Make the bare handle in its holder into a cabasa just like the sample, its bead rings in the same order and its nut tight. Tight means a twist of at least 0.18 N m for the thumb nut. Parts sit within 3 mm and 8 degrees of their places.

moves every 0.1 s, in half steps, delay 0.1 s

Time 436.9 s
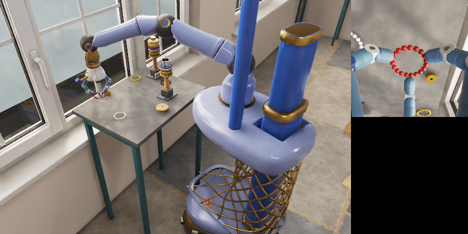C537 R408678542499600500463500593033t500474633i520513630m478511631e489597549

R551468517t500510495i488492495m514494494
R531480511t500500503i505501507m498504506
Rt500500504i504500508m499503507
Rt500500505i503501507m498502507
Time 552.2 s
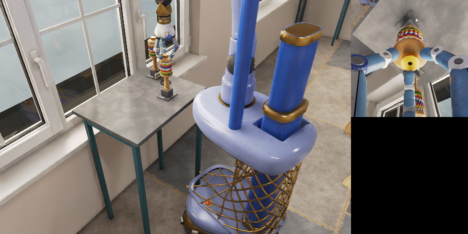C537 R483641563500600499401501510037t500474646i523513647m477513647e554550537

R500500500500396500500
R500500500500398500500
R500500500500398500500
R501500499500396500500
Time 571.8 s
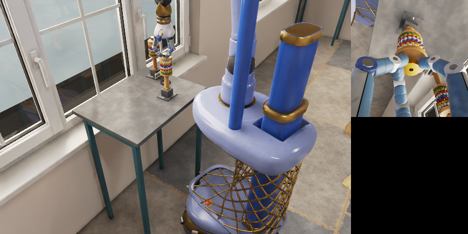C537 R483641562500600499427500568018t500489643i509519645m486488638e552549532

Rt500476503i519502501m485519507
Rt500483502i520499501m486526507
Rt500492501i510499501m490521505
Ri503498501m497512502
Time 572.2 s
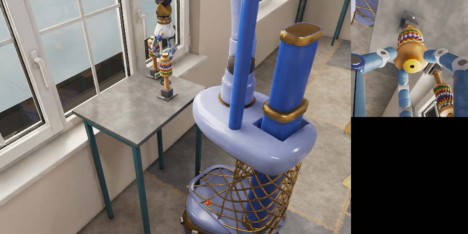C537 R483641563500600499427500568048t500467646i528519646m472510645e552549532

Ri499498501m500503501
Rm502500500
hold
R500500500
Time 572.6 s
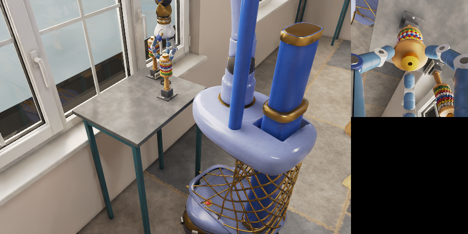C537 R483641563500600499427500568050t500467646i529516647m471516647e552549532

hold
Rt500502500i498499500m502499500
Rt500503500i495497499m504498499
R497500500t500509498i487493496m512493496
Rt500502500i497498499m503499499
Rt500499501i502501501m498501501
Rm495503502
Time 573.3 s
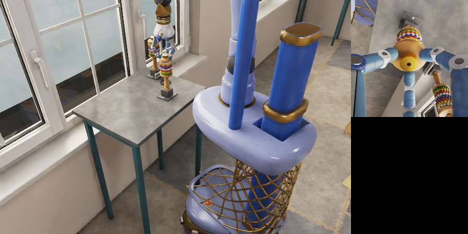C537 R482642563500600500427500568035t500473646i521512645m478513645e552549533

Rt500501500i499500500m500500501
Rt500506498i493496498m507496498
Rt500505500i497498500m503498500
Rt500506499i494496498m506496498
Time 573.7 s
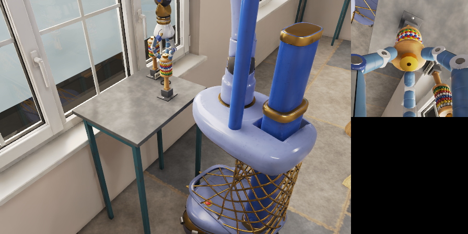C537 R482642563500600500427500568033t500474646i520512645m479512645e552549533

Rt500499501i502501501m499501501
Rt500499501
Rt500500501i501501501m499501501
Rt500507498i493496498m507496498
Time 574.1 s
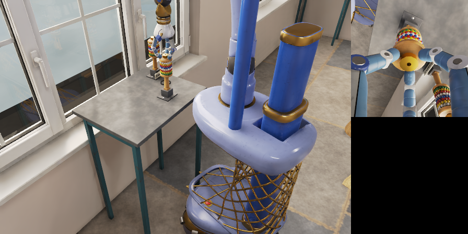C537 R482642563500600499427500568034t500475647i521512646m479513646e552549533

Rt500502499i498499500m501499500
Rt500508497i491495496m509495496
Rt500511495i487492493m514492493
Rt500518491i479488487m522487487
Rt500516492i480489488m520488488
Rm519489489
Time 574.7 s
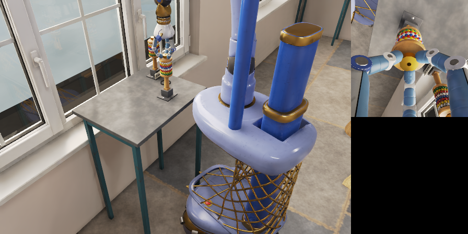C537 R482642563500600499427500568021t500481645i516509644m484509644e552549533

Ri481489489
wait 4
R501498499500504500500
R501498499500510500500
R500498500500514500500
R499498501500518500500
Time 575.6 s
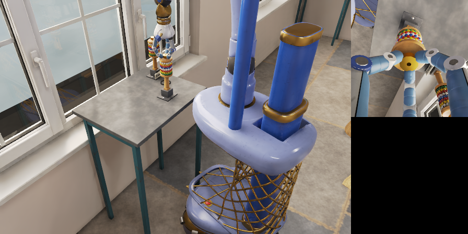C537 R483642563500600499431500573021t500481645i516508644m484510644e552549532

R499498501500516500500
R500498500500512500500
Ri479491488m517487489
hold
